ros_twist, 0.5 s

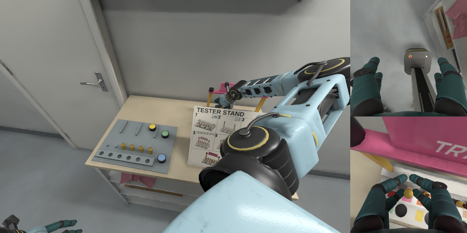R 299 -730 131, 38 -38 -84, -70 -72 0, 3, tips 19 -10 129, 19 9 129, -19 15 131, -19 -16 131. L 383 149 119, 0 0 -100, 0 -100 0, 112, tips 19 66 131, 19 -66 131, -19 -66 131, -19 66 131. Base. Head -50 45. Camera 104 -65 666, 45 -55 -70, -77 -64 0

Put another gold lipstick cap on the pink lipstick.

right_twist: {linear: {x: 0.000, y: -0.001, z: -0.017}, angular: {x: 0.00, y: 0.00, z: 0.00}}
right_gripper: {position: 0.003}
right_thumb: {thumb_x: 0.000, thumb_y: 0.000, thumb_z: 0.000}
right_index: {index_x: 0.000, index_y: 0.000, index_z: 0.000}
right_middle: {middle_x: 0.000, middle_y: 0.000, middle_z: 0.000}
right_ring: {ring_x: 0.000, ring_y: 0.000, ring_z: 0.000}
left_twist: {linear: {x: 0.000, y: 0.000, z: 0.000}, angular: {x: 0.00, y: 0.00, z: 0.00}}
left_gripper: {position: 0.112}
left_thumb: {thumb_x: 0.000, thumb_y: 0.000, thumb_z: 0.000}
left_index: {index_x: 0.000, index_y: 0.000, index_z: 0.000}
left_middle: {middle_x: 0.000, middle_y: 0.000, middle_z: 0.000}
left_ring: {ring_x: 0.000, ring_y: 0.000, ring_z: 0.000}
cmd_vel: {linear: {x: 0.000, y: 0.000}, angular: {z: 0.000}}
head: {pan: 0.00, tilt: 0.00}
